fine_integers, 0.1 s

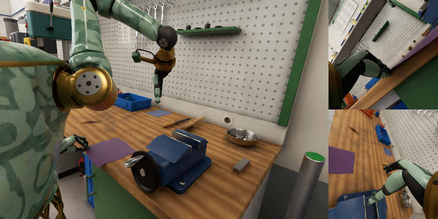R 276 -322 1132, 0 0 -100, 100 0 0, 81, tips 13 -10 103, 18 89 104, 3 90 105. L 360 -42 889, 61 -55 -57, -42 38 -82, 0, tips 12 -31 106, 18 -42 105, 3 -45 107. Camera -299 -312 1254, 96 -6 -27, -4 -100 6
27645,-32225,113215,-22189,-22200,-10,8060,1259,-1032,10330,1784,8896,10429,337,8961,10529,35974,-4161,88857,-10114,22803,-11897,0,1219,-3146,10621,1832,-4173,10529,306,-4481,10679

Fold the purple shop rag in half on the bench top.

27653,-32223,113220,-22199,-22210,-5,8060,1258,-1031,10331,1784,8896,10429,337,8961,10529,35950,-4137,88655,-10140,22844,-11863,0,1282,-4241,10342,1759,-3681,10303,348,-3919,10452
